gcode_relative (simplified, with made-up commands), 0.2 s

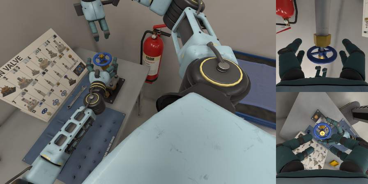R 488 -324 357, 0 -1 -100, -87 50 0, 40, tips 19 -28 112, 19 28 112, -19 28 112, -19 -28 113. L 490 -299 231, 63 -77 -8, 77 63 -1, 102, tips 19 59 131, 19 -59 131, -19 -59 131, -19 59 131. Base. Head -52 58. Camera 96 -58 669, 32 -42 -85, -79 -61 0

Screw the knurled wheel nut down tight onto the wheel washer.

T1 G91 G1 X0.0 Y0.0 Z0.0 A0.0 B0.0 C0.0 S39.9
T2 G91 G1 X-11.3 Y13.3 Z1.6 A0.0 B0.0 C0.0 S102.0
